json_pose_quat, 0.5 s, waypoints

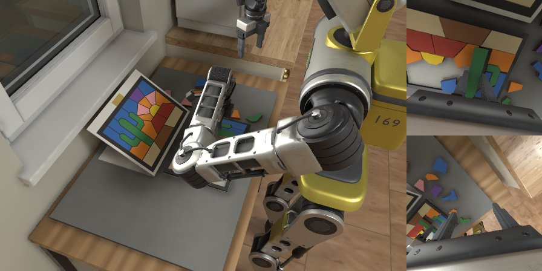R 300 -329 201, 0 0 -100, -50 -87 0, 81. L 326 -51 66, 0 0 -100, -1 -100 0, 26. Base. Camera 132 637 839, 22 -63 -75, -94 -33 0
{"right": {"position": [0.300, -0.329, 0.201], "rotation": [0.001, -0.966, 0.260, 0.002], "gripper": 0.081}, "left": {"position": [0.326, -0.051, 0.066], "rotation": [0.002, -1.000, 0.004, -0.002], "gripper": 0.026}, "base": [0.000, 0.000, 0.000]}

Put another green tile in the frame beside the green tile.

{"left": {"position": [0.325, -0.063, 0.055], "rotation": [0.000, -1.000, 0.004, -0.002], "gripper": 0.022}}
